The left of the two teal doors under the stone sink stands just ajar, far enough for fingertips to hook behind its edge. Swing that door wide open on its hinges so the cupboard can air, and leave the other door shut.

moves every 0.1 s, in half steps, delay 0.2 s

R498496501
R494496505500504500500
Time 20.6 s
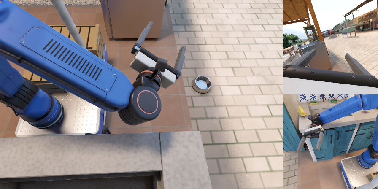C563 R520593359532507594585542468128

R490498512498510501500
R482502518496518505500
R475508522494526507500
R467514520493532508500
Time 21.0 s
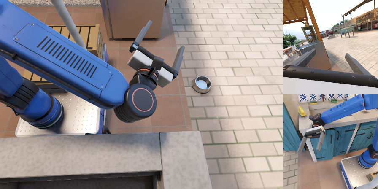C563 R520593360535507593584542465128

R464520515491534508500
R463526506491536510500
R463530500489536509500
R463534491488536511500
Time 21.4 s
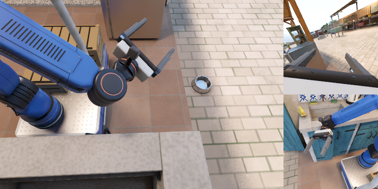C563 R513597363555514582570545445128

R463538483488536511500
R462538474488536511500
R459540469486536511500
R459540463486536511500
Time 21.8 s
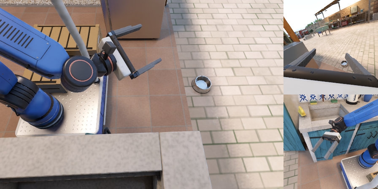C563 R506605361573524564550545426128

R456540458486536511500
R456540452486536511500
R455540447486536513500
R454538443486534513500
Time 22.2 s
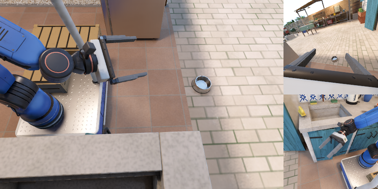C563 R497613352584534542527540413128

R453536440486534513500
R450532435486536513500
R449528433484536512500
R447526432484534512500
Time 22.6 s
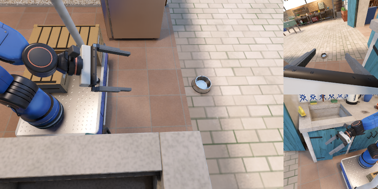C563 R487622340588544517502533406128

R445524432486534513500
R444520429486536511500
R442514429484536512500
R439510430483536514500
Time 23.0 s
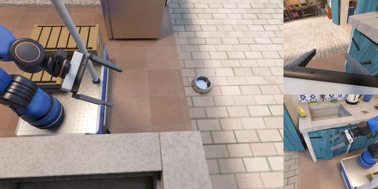C563 R476627326585551491476523405128

R437506431485534514500
R438500434486534513500
R441496439486532513500
R450492450489528509500
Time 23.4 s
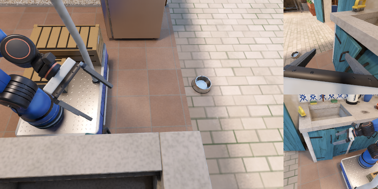C563 R462630311576556466453510412128

R463490464491520508500
R478492481494512505500
R493496494
R502498501499502502500
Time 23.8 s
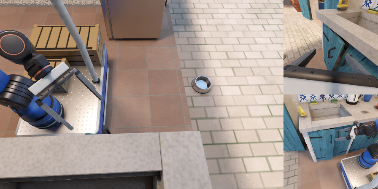C563 R453629301565557450439501421128

R504498501
hold
hold
hold
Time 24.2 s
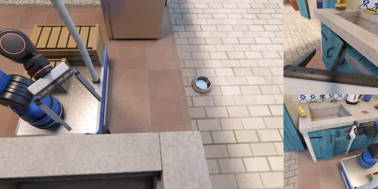C563 R452629301564557449437500422128

R501496502
R503494503
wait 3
R510508493
R522518481
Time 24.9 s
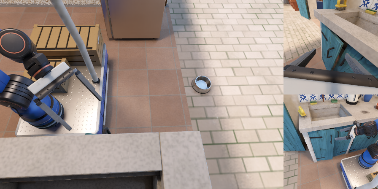C563 R453628301564557449437500422128

R536530471500502500500
R541534466
R541536466
R536530469
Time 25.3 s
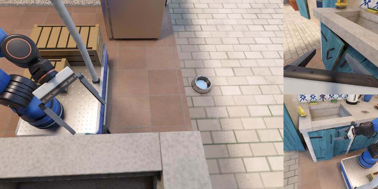C563 R455631298564557449437500422128

R531524474
R526520481
R522516490
R518512501
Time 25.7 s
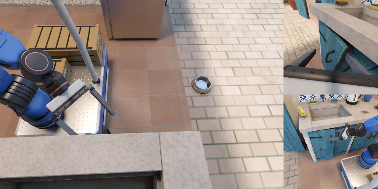C563 R463638291563558448437500423128

R513506514498498499500
R505500524
R505498533500498500500
R506498537500496500500
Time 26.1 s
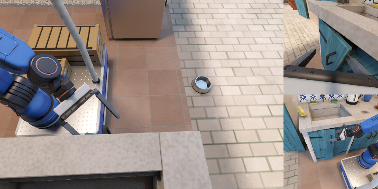C563 R468642290564557448437500422128

R510498543500494500500
R513498548501494498500
R519498556501494498500
R523498563500492500500
